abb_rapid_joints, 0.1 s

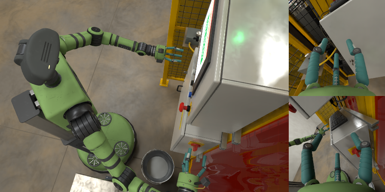R joints -1 46 59 76 -68 99 -66, 390 -525 1229, 75 65 -12, 65 -76 1, 81. L joints 56 19 -78 62 -123 -15 4, 687 -41 1101, 71 -70 0, -70 -71 0, 56. Torso joints 893. Camera 182 -509 2163, 17 32 -93, 85 -53 -3
T_ROB_R: MoveAbsJ [-0.6,46.2,59.2,76.2,-68.4,99.2,-65.7], vmax, fine, tool0;
T_ROB_R: g_MoveTo 81.4;
T_ROB_L: MoveAbsJ [55.6,19.0,-78.4,62.1,-123.1,-15.0,3.8], vmax, fine, tool0;
T_ROB_L: g_MoveTo 56.2;
Set_torso [893.1];

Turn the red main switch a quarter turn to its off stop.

T_ROB_R: MoveAbsJ [-0.7,45.4,59.1,75.6,-68.8,99.4,-67.1], vmax, fine, tool0;
T_ROB_L: MoveAbsJ [55.5,18.3,-79.8,60.2,-123.7,-16.9,4.9], vmax, fine, tool0;
Set_torso [869.1];
